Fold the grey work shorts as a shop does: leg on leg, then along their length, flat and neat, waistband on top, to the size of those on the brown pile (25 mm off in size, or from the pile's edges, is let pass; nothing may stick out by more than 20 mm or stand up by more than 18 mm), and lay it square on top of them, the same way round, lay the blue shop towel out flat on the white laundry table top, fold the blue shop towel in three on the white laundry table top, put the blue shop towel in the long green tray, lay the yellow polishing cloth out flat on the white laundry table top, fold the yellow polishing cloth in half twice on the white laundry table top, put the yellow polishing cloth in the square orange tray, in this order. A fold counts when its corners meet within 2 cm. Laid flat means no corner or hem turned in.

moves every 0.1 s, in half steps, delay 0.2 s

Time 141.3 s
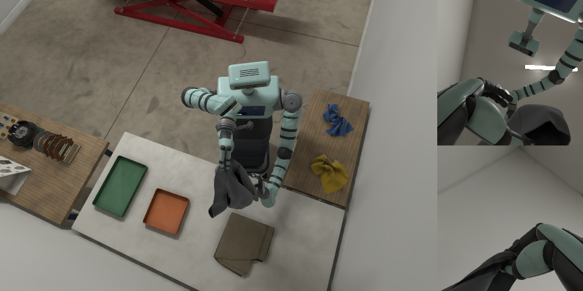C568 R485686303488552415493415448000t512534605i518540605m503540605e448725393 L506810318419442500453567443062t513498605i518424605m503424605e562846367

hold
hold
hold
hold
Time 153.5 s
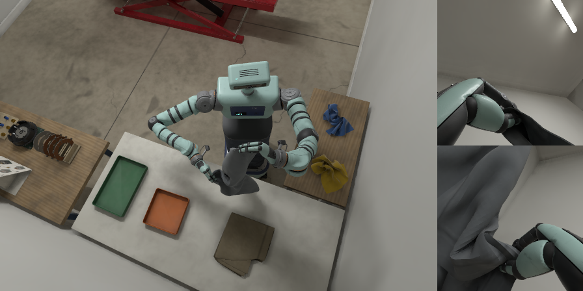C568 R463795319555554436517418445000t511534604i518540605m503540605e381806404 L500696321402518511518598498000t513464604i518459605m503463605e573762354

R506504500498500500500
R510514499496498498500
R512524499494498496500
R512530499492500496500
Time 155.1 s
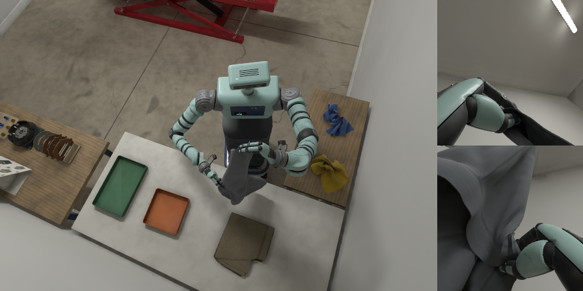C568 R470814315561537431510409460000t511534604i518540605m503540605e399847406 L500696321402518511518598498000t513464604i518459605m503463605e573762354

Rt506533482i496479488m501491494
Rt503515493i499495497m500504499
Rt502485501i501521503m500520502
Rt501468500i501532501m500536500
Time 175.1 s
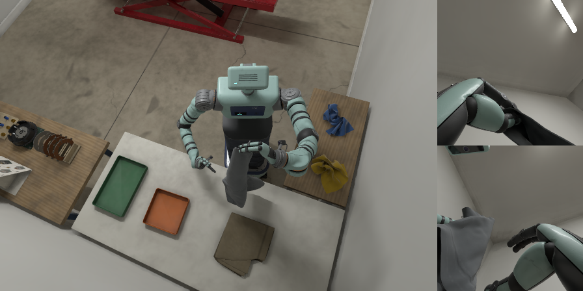C568 R457821339569466436474406522064t513501605i517577606m503578605e407861428 L500696321402518511518598498000t513464604i518459605m503463605e573762354

hold
hold
hold
hold
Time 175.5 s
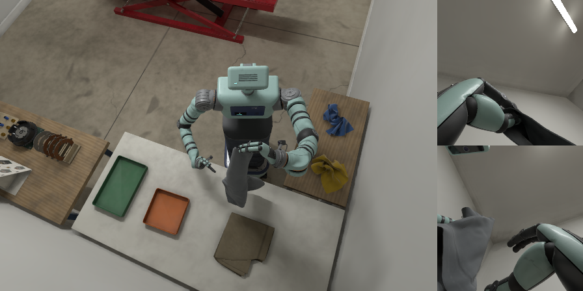C568 R457821339569466436474406522064t513501605i517577606m503578605e407861428 L500696321402518511518598498000t513464604i518459605m503463605e573762354

hold
hold
hold
hold
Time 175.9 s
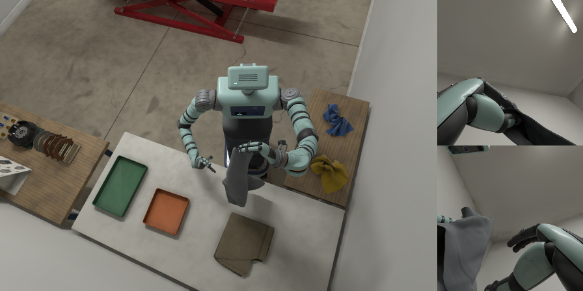C568 R457821339569466436474406522064t513501605i517577606m503578605e407861428 L500696321402518511518598498000t513464604i518459605m503463605e573762354

hold
hold
hold
hold
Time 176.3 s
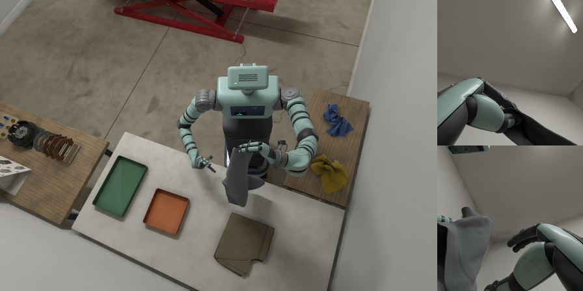C568 R457821339569466436474406522064t513501605i517577606m503578605e407861428 L500696321402518511518598498000t513464604i518459605m503463605e573762354

hold
hold
hold
hold
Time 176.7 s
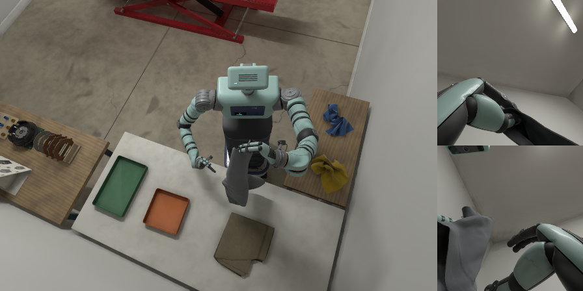C568 R457821339569466436474406522064t513501605i517577606m503578605e407861428 L500696321402518511518598498000t513464604i518459605m503463605e573762354

hold
hold
hold
hold
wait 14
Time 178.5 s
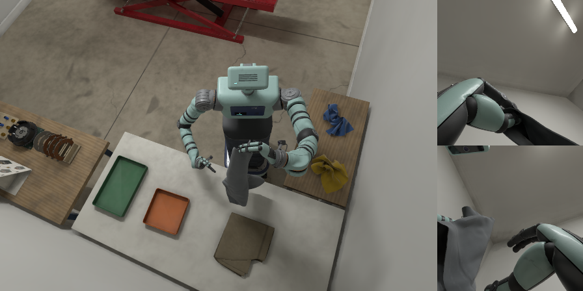C568 R457821339569466436474406522064t513501605i517577606m503578605e407861428 L500696321402518511518598498000t513464604i518459605m503463605e573762354

hold
hold
hold
hold
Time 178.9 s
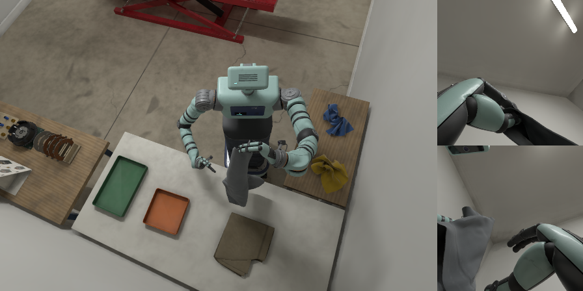C568 R457821339569466436474406522064t513501605i517577606m503578605e407861428 L500696321402518511518598498000t513464604i518459605m503463605e573762354

hold
hold
hold
hold
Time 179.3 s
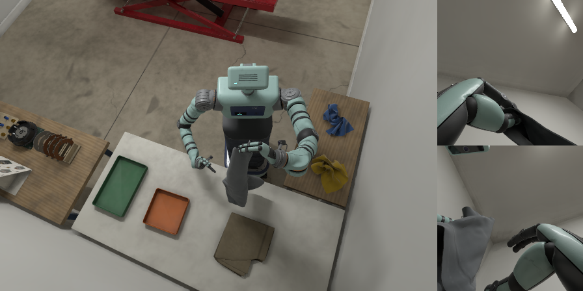C568 R457821339569466436474406522064t513501605i517577606m503578605e407861428 L500696321402518511518598498000t513464604i518459605m503463605e573762354

hold
hold
hold
hold
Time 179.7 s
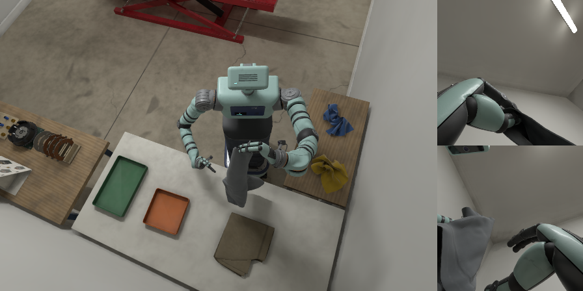C568 R457821339569466436474406522064t513501605i517577606m503578605e407861428 L500696321402518511518598498000t513464604i518459605m503463605e573762354

hold
hold
hold
hold
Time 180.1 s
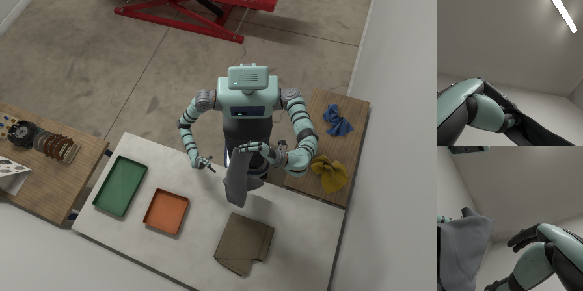C568 R457821339569466436474406522064t513501605i517577606m503578605e407861428 L500696321402518511518598498000t513464604i518459605m503463605e573762354

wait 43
R502498500498500500500 L502496502500498500500
L500496500500496500500
R502496502498502500500 L498498498500494500500
R502494502498504498500 L498498496500492500500e498506498
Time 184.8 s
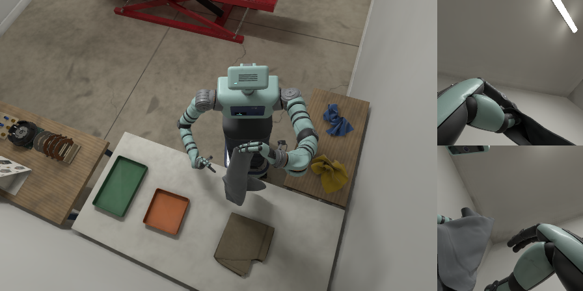C568 R457822339569465436474406523064t513501605i517577606m503578605e407861428 L500696320402518511518598499000t513464604i518459605m503463605e573762354

L498498496500490498500
R504496500498502498500 L498496494502490498500
L498496494500492500500
R502496500498502500500 L498496496500492500500
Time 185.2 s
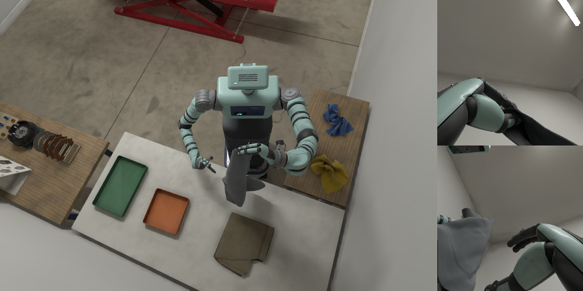C568 R457821339567464435474407524064t513501605i517577606m503578605e408861428 L499696319402519505519598500000t513464604i518458605m503463605e573762354

R502496500498504498500 L498496496500490500500
L500496496500490500500
R502496502498502498500 L500496496500490500500
L500496496500490498500
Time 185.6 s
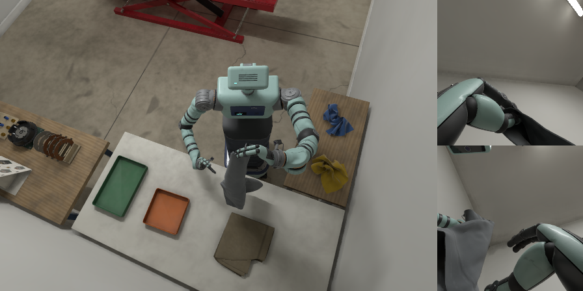C568 R457821338566462435473407526064t513501605i517577606m503578605e410862427 L497696317402520498520598501000t513464604i518458605m503463604e574762354

R502496502498504500500 L500496496500492498500
R504496502498504498500 L500494496500492500500
R504496500498502498500 L498494496500490500500
R502496500498502498500 L498496496500490500500
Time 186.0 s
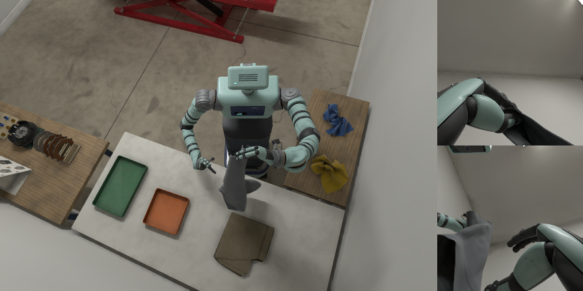C568 R457821338564461434473408528064t513501605i517577606m503578605e411863427 L497696314402521492520598503000t513464604i518458605m503463604e575761354

R502494502 L498496498500492498500
R502494502498502500500 L498496498500492498500
R502496502498504498500 L498494498500490500500
R502496502 L498496496500490500500
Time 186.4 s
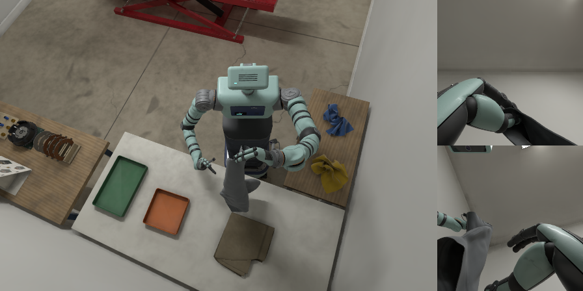C568 R457820338562459433472409530064t513501605i517577606m503578605e412864426 L496696312403521485521598504000t513464604i518458605m503463604e575761355

R502496502498502500500 L500496496500490500500
R502496500498502500500 L498496496500492500500
R504496500498502498500 L498498498500492498500
R504496502498502498500 L498498498502490498500
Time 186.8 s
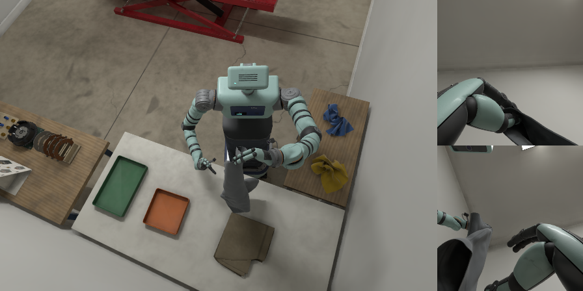C568 R457820337560458432472409531064t513501605i517577606m503578605e413864426 L495696311405522478521598506000t513464604i518458605m503464604e576760355

R502496502498504498500 L498496496500490500500
L498494496500492500500
R502496502498502498500 L496496498500492498500
R502496500498502498500 L496496498500490498500t504468481
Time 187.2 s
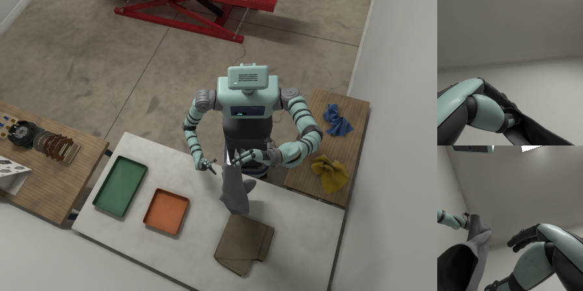C568 R457820337558456432471410533064t513501605i517577606m503578605e415865426 L494696309407522472521597508000t513463604i518458605m503464604e577758356

R502496500498502498500 L498498496500490500500
R502496502498502498500 L498496496500490500500
R502496502498502500500 L498496498500490498500
R502494502498504500500 L498496498500492498500
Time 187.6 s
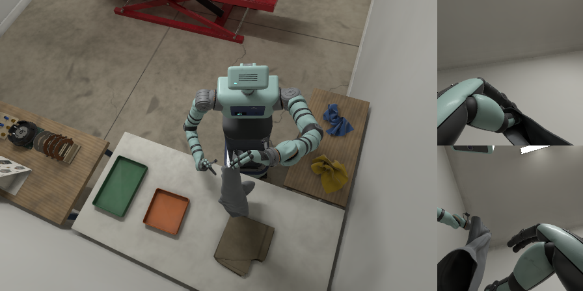C568 R457820337557454432470411535064t513501605i517577606m503578605e416866425 L493696307409523466521597510000t513463604i518458605m503464604e577757357

R504494502498504498500 L498496496500492500500
R504496500498502498500 L498494496500490500500
R502496500498502498500 L498496496500490498500
R502496502 L498498498500490498500
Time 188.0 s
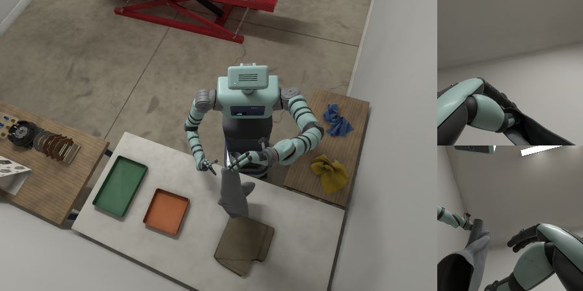C568 R458819336554452431470412537064t513501605i517577606m503578605e418866425 L491696305412524460521597511000t513463604i518458605m503464604e577754358

R502496502498502500500 L498496498500490500500
R502496500498504498500 L498494498500492500500
L496494498500492498500
R502496500498502498500 L498496496500490498500
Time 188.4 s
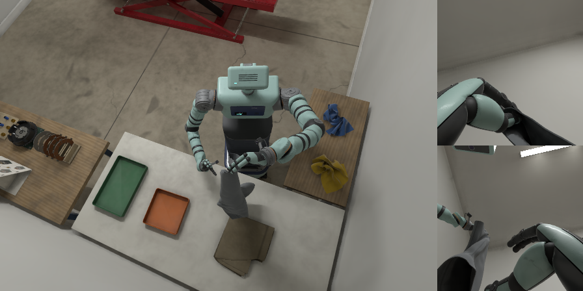C568 R458819336553451431470413539064t513501605i517577606m503578605e419867424 L490696303415525454521597513000t513463604i518458605m503464604e578751360

L498496496502490500500
R502494502498502500500 L498496496502490500500
R502494502498504498500 L498496498500490498500
L498496498500492498500
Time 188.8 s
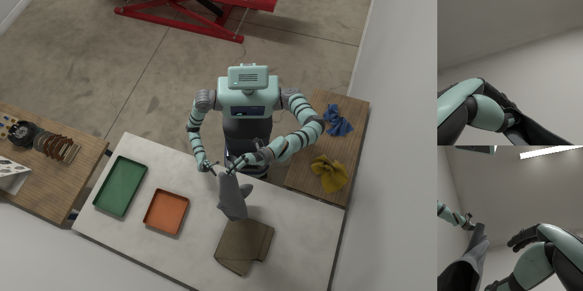C568 R458819335551449430469414540064t513501605i517577606m503578605e420867424 L489696301418526448521597515000t513463604i518458605m503464604e577747363

R502498502498502500500 L498496496500492500500
R502496500498502500500 L498496496500490500500
R502496500498502498500 L498496498500492498500
R502496502 L500496502500494498500
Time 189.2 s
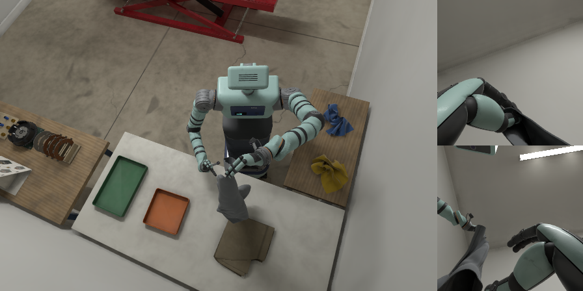C568 R458819335549448430470415542064t513501605i517577606m503578605e422868423 L488696299422526443521596516000t513463604i518458605m503464604e576743366

hold
L504496504
hold
hold
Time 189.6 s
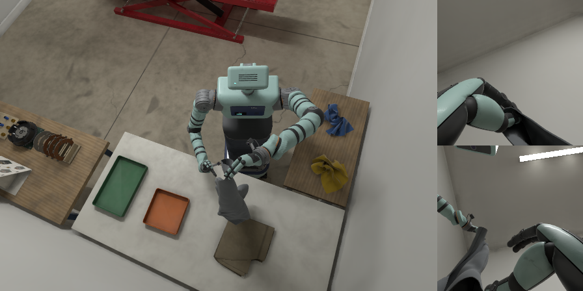C568 R458818335548447430469415543064t513501605i517577606m503578605e422868423 L488696299425527440521596517000t513463604i518458605m503464604e575740369

hold
hold
hold
hold
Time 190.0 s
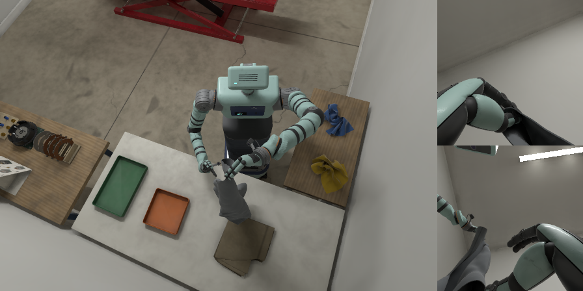C568 R458819335548447430469415543064t513501605i517577606m503578605e422868423 L488696298425527440521596517000t513463604i518458605m503464604e575740368

hold
hold
hold
hold
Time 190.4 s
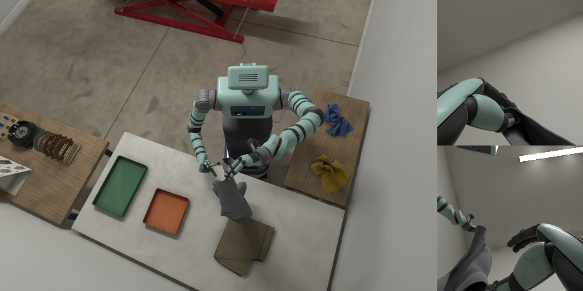C568 R458819335548447430469415543064t513501605i517577606m503578605e422868423 L488696298425527440521596517000t513463604i518458605m503464604e575740368

hold
hold
hold
hold
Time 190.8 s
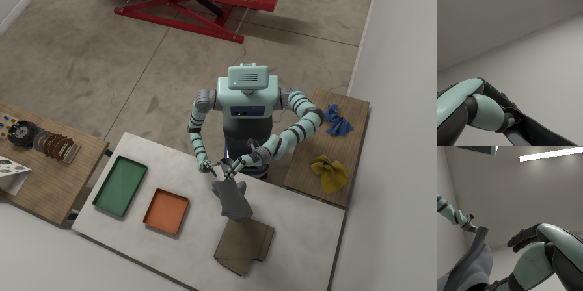C568 R458819335548447430469415543064t513501605i517577606m503578605e422868423 L488696298425527440521596517000t513463604i518458605m503464604e575740368

hold
hold
hold
hold
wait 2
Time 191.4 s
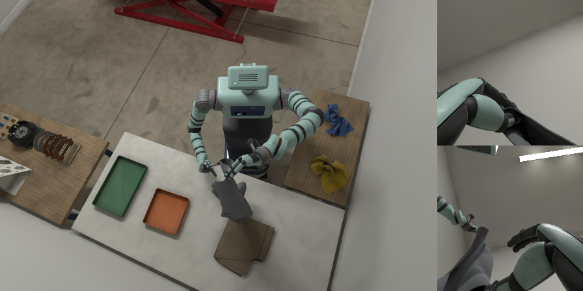C568 R458819335548447430469415543064t513501605i517577606m503578605e422868423 L488696298425527440521596517000t513463604i518458605m503464604e575740368

hold
hold
hold
hold
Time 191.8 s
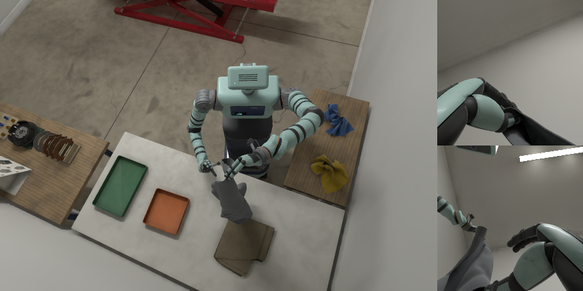C568 R458819335548447430469415543064t513501605i517577606m503578605e422868423 L488696298425527440521596517000t513463604i518458605m503464604e575740368

hold
hold
hold
hold
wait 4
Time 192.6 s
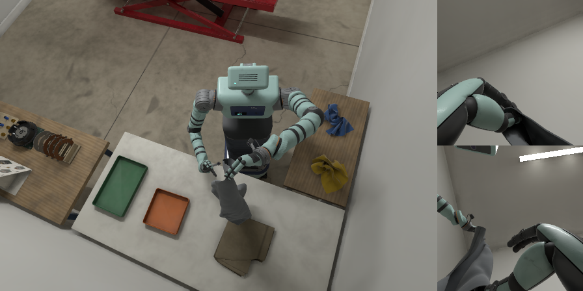C568 R458819335548447430469415543064t513501605i517577606m503578605e422868423 L488696298425527440521596517000t513463604i518458605m503464604e575740368

hold
hold
hold
hold
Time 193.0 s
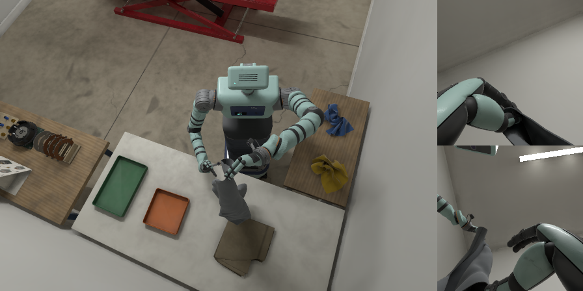C568 R458819335548447430469415543064t513501605i517577606m503578605e422868423 L488696298425527440521596517000t513463604i518458605m503464604e575740368

hold
hold
hold
hold
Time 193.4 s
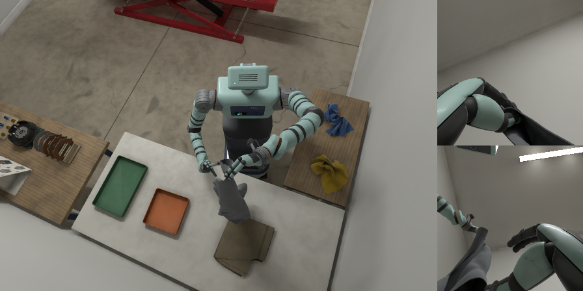C568 R458819335548447430469415543064t513501605i517577606m503578605e422868423 L488696298425527440521596517000t513463604i518458605m503464604e575740368

hold
hold
hold
hold
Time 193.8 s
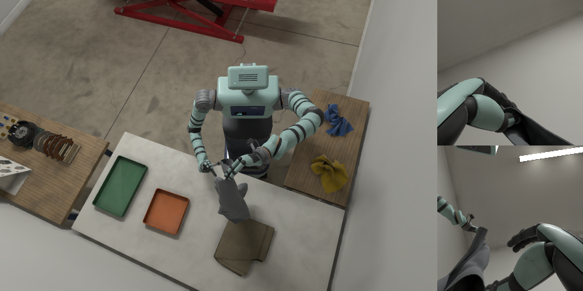C568 R458819335548447430469415543064t513501605i517577606m503578605e422868423 L488696298425527440521596517000t513463604i518458605m503464604e575740368

hold
hold
hold
hold
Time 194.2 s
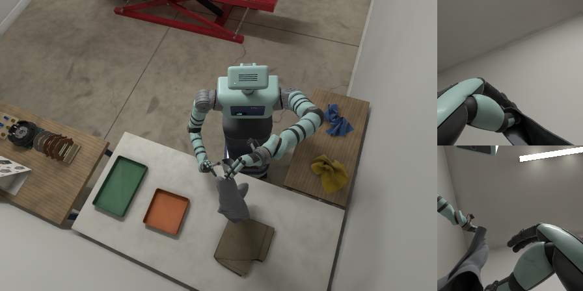C568 R458819335548447430469415543064t513501605i517577606m503578605e422868423 L488696298425527440521596517000t513463604i518458605m503464604e575740368

hold
hold
hold
hold
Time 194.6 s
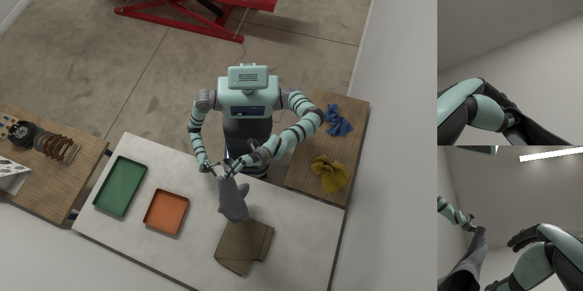C568 R458819335548447430469415543064t513501605i517577606m503578605e422868423 L488696298425527440521596517000t513463604i518458605m503464604e575740368

hold
hold
hold
hold
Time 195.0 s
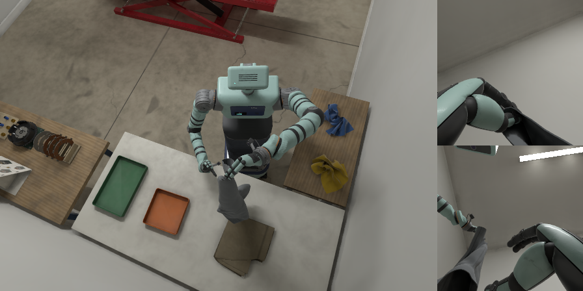C568 R458819335548447430469415543064t513501605i517577606m503578605e422868423 L488696298425527440521596517000t513463604i518458605m503464604e575740368

hold
hold
hold
hold
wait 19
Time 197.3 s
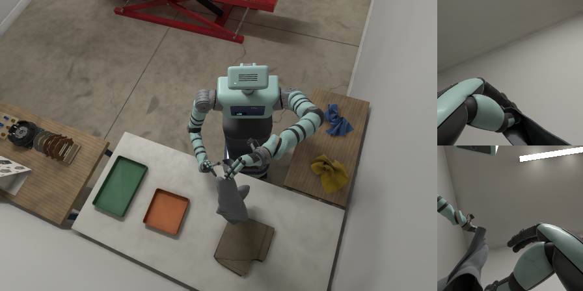C568 R458819335548447430469415543064t513501605i517577606m503578605e422868423 L488696298425527440521596517000t513463604i518458605m503464604e575740368

hold
hold
hold
hold
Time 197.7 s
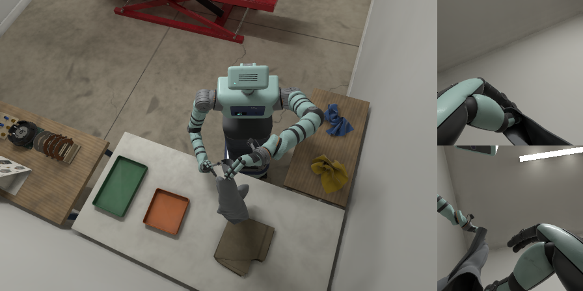C568 R458819335548447430469415543064t513501605i517577606m503578605e422868423 L488696298425527440521596517000t513463604i518458605m503464604e575740368

hold
hold
hold
hold
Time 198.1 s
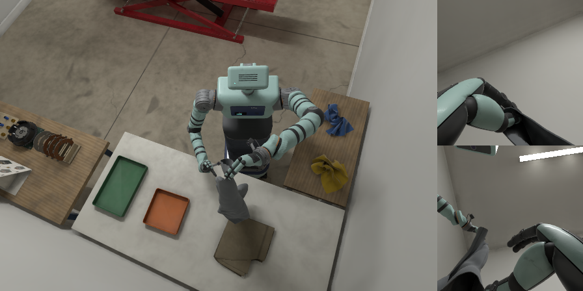C568 R458819335548447430469415543064t513501605i517577606m503578605e422868423 L488696298425527440521596517000t513463604i518458605m503464604e575740368

hold
hold
hold
hold
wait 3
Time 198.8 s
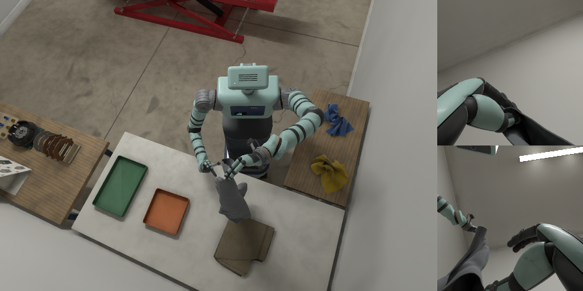C568 R458819335548447430469415543064t513501605i517577606m503578605e422868423 L488696298425527440521596517000t513463604i518458605m503464604e575740368

hold
hold
hold
hold
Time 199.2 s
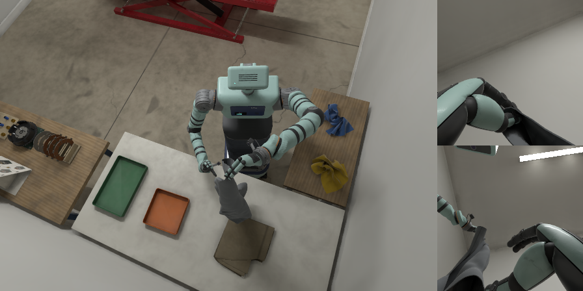C568 R458819335548447430469415543064t513501605i517577606m503578605e422868423 L488696298425527440521596517000t513463604i518458605m503464604e575740368

hold
hold
hold
hold
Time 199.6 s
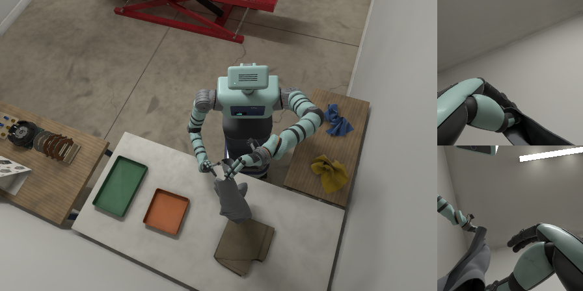C568 R458819335548447430469415543064t513501605i517577606m503578605e422868423 L488696298425527440521596517000t513463604i518458605m503464604e575740368

hold
hold
hold
hold
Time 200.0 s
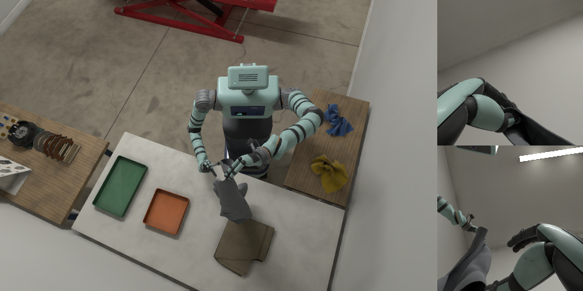C568 R458819335548447430469415543064t513501605i517577606m503578605e422868423 L488696298425527440521596517000t513463604i518458605m503464604e575740368

hold
hold
hold
hold
